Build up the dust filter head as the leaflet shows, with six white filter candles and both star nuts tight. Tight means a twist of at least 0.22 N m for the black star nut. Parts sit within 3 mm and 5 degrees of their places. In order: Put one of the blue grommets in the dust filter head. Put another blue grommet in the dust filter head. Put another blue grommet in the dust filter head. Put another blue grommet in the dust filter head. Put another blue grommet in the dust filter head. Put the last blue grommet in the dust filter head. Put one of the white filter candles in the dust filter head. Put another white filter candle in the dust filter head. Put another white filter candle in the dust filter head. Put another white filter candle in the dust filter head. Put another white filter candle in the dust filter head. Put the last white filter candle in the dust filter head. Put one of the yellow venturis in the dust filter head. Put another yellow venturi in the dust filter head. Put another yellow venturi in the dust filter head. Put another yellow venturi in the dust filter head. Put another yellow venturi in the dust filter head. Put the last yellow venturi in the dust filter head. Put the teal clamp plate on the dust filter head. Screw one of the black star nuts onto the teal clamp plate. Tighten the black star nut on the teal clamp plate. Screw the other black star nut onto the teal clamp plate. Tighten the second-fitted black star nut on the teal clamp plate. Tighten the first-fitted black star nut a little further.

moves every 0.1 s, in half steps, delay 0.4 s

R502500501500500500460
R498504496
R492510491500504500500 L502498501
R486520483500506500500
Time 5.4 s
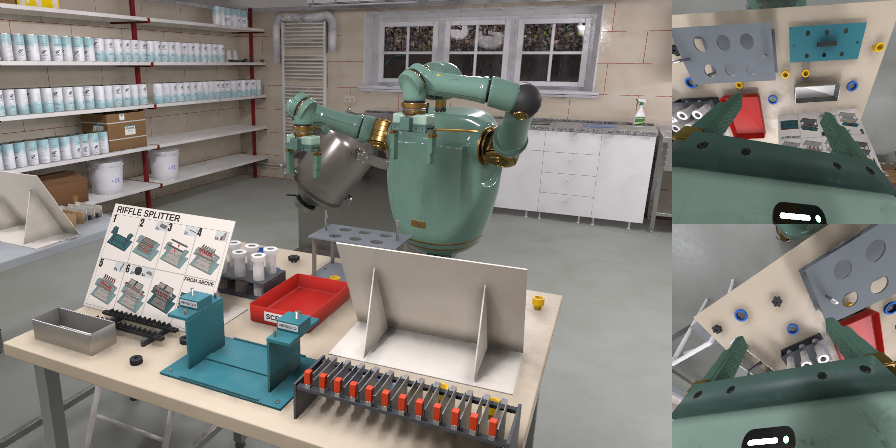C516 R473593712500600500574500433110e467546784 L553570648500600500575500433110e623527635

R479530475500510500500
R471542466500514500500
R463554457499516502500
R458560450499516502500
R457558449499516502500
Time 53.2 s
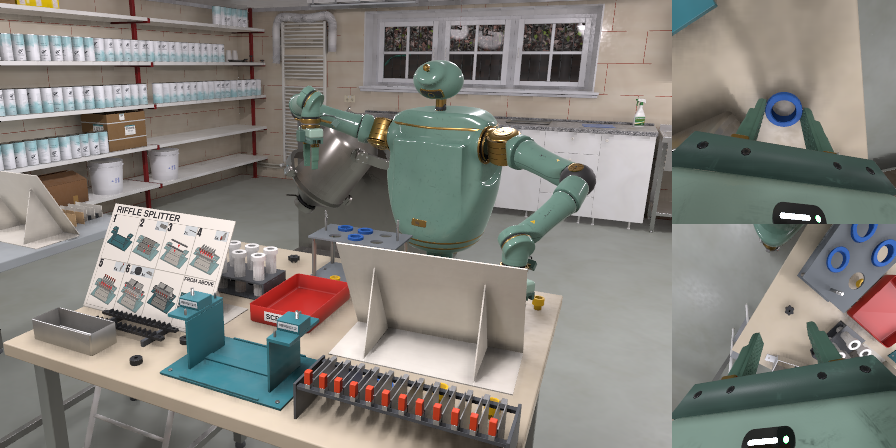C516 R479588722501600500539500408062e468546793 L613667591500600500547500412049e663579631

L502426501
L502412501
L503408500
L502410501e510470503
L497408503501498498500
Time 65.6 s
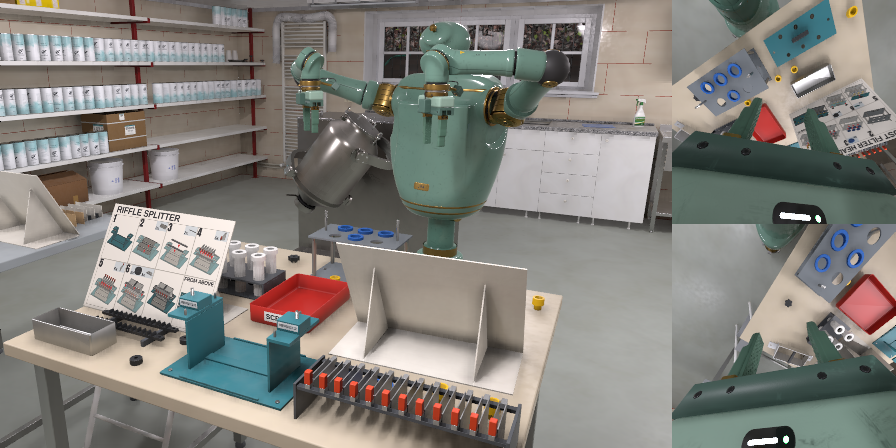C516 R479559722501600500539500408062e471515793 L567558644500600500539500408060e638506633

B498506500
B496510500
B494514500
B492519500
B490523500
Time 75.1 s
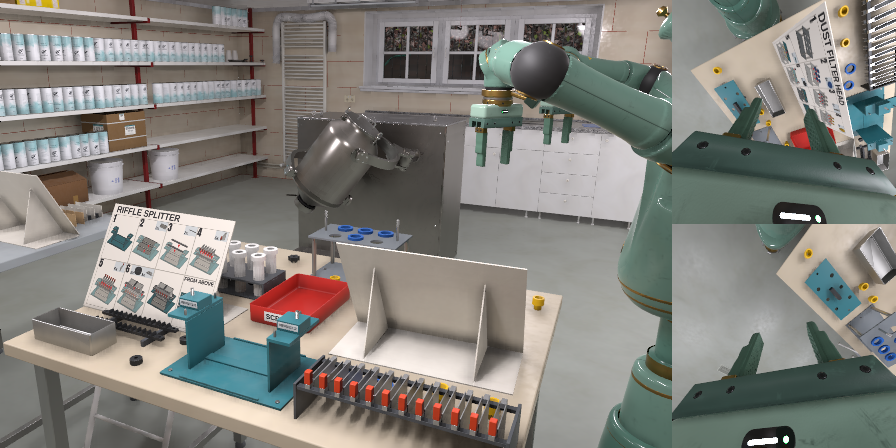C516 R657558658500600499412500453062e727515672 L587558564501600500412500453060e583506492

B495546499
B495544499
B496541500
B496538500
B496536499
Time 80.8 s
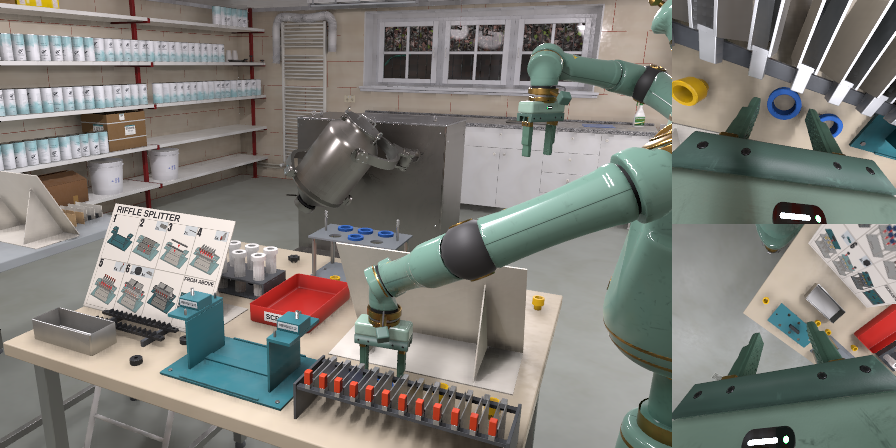C516 R624558603500600499412500453062e694515616 L525663515500600500406500534064e552572458

hold
L500498500500502500495
L501498498
L501498498500500500500
L501500498500500500495
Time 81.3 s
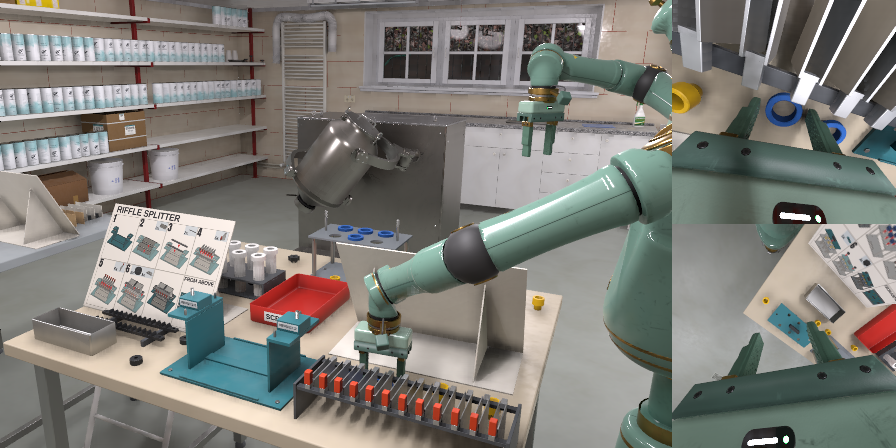C516 R624558603500600499412500453062e694515616 L524666514500600500406500534064e553574459

L500500500
L500500500500500500495
hold
L500498500500500500495
hold
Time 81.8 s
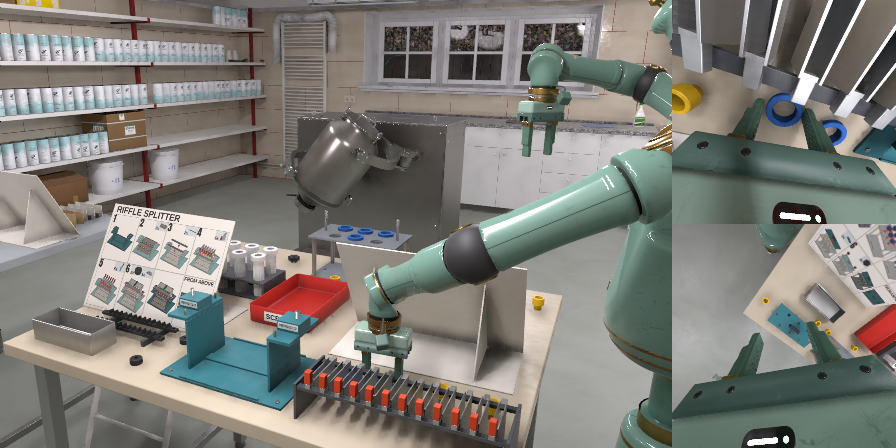C516 R624558603500600499412500453062e694515616 L524666514500600500406500535054e553574459

hold
hold
L501500498500500500495
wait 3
L500488500
L500476500
L501464498
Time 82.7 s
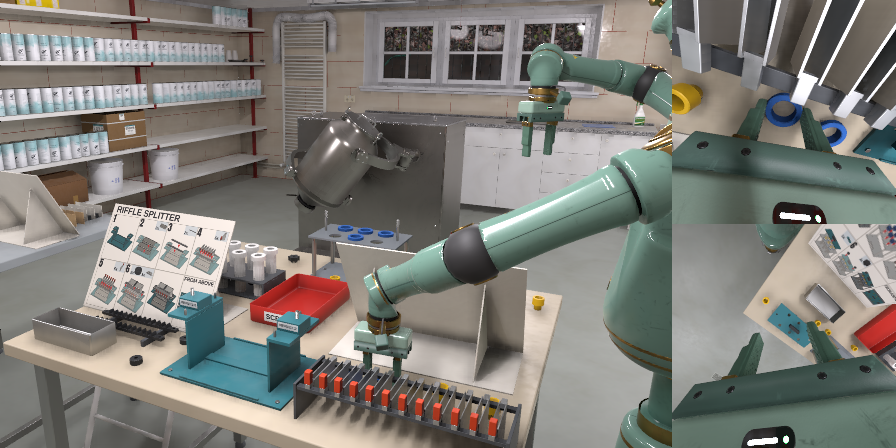C516 R624558603500600499412500453062e694515616 L524666514500600500406500535048e553574459

L501452498
L502432501
L502418501
L502414501e478450479
L503416500e481450482
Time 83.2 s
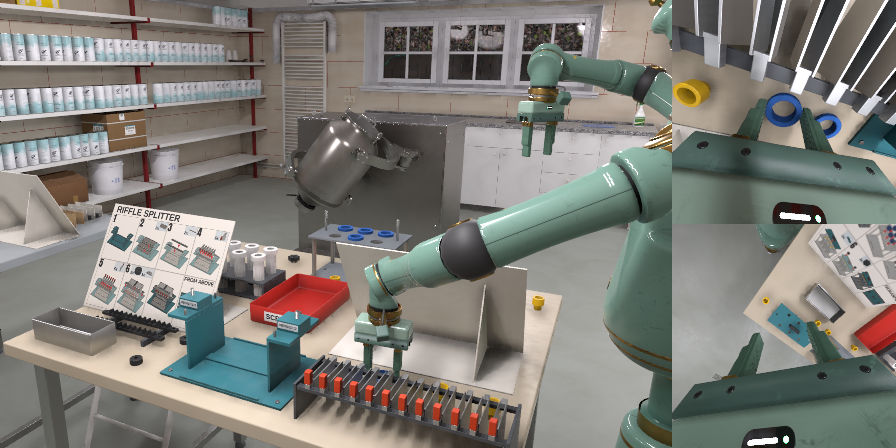C516 R624558603500600499412500453062e694515616 L524660514500600500406500535048e551572456

L501416498
L500414500498498499500
L504414498498490499500
L508416496500480500500
L514418496500472500500
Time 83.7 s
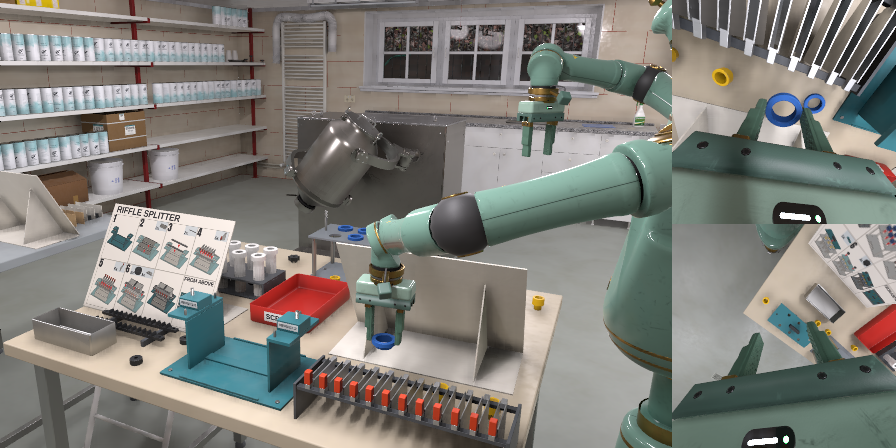C516 R624558603500600499412500453062e694515616 L525638514500600500406500535048e546560450

L521418494498466499500
L528420492500464497500
L535422490500466497500
L543428489498466499500
L549432491498466499500
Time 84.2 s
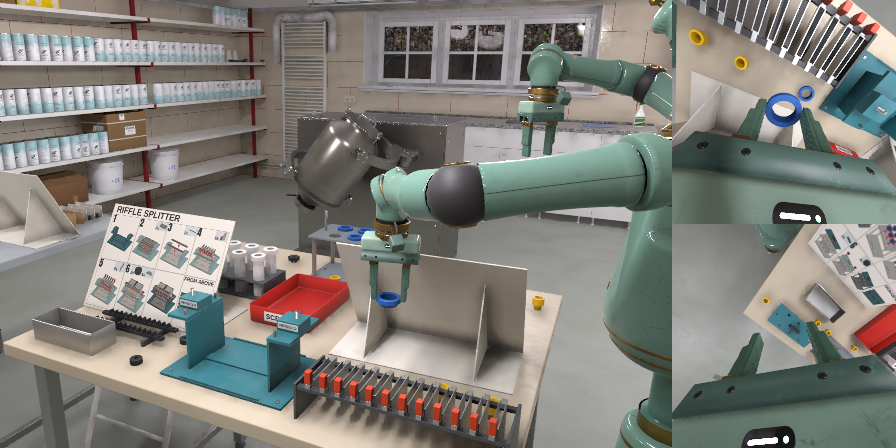C516 R624558603500600499412500453062e694515616 L527615514499600500402499518048e543547444

L555434491498464499500
L558440486498464499500
L558448486500468497500
L556454486500472497500
L547462487498474499500
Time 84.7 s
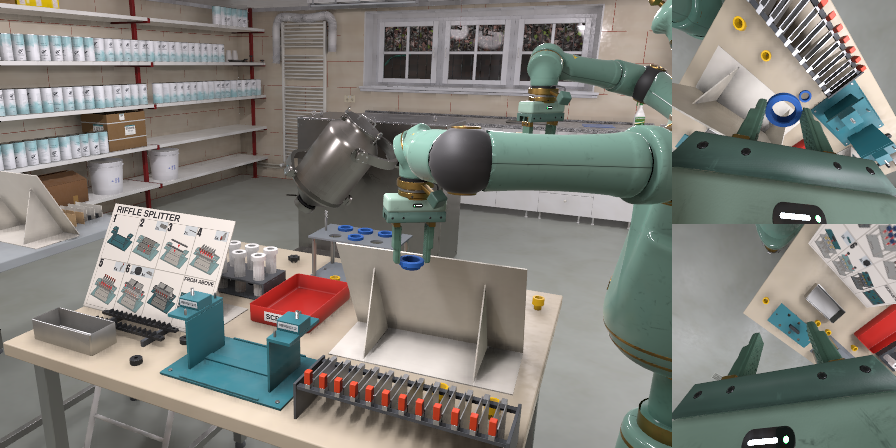C516 R624558603500600499412500453062e694515616 L538594511499600500401499485048e542535439

L537470489498480499500
L528478495501486498500
L518484497501490498500
L510492498
hold
